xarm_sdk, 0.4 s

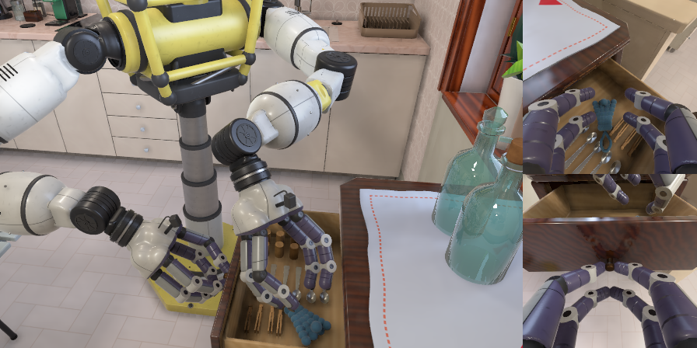R 654 -336 17, 59 55 -59, 68 -73 0, 14, tips 29 -20 234, 29 20 234, -29 9 231, -29 -10 231. L 863 -263 125, 68 -4 -73, -6 -100 0, 62, tips 29 44 235, 29 -44 234, -29 -44 234, -29 43 235. Camera 1236 -675 771, -65 53 -55, 64 77 0
right.set_servo_cartesian([654.3, -335.9, 17.3, -179.8, -54.1, 42.6])
right.set_gripper_position(60)
right.move_thumb(29.4, -19.6, 234.3)
right.move_index(29.5, 20.3, 234.2)
right.move_middle(-29.5, 9.3, 230.7)
right.move_ring(-29.5, -10.0, 230.7)
left.set_servo_cartesian([862.5, -263.5, 125.1, 179.6, -42.9, -3.2])
left.set_gripper_position(261)
left.move_thumb(29.5, 43.6, 234.7)
left.move_index(29.5, -44.0, 234.5)
left.move_middle(-29.5, -43.6, 234.2)
left.move_ring(-29.5, 43.4, 234.6)

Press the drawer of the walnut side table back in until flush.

right.set_servo_cartesian([675.6, -317.2, 18.3, -179.8, -54.1, 42.6])
right.set_gripper_position(0)
right.move_thumb(29.5, 5.4, 222.4)
right.move_index(29.5, -16.3, 216.3)
right.move_middle(-29.5, -16.3, 217.4)
right.move_ring(-29.5, 15.2, 217.4)
left.set_servo_cartesian([839.8, -279.5, 219.2, 180.0, -42.6, -3.2])
left.set_gripper_position(260)
left.move_thumb(29.5, 43.6, 234.6)
left.move_index(29.5, -43.6, 234.4)
left.move_middle(-29.5, -43.7, 234.0)
left.move_ring(-29.5, 43.0, 234.6)
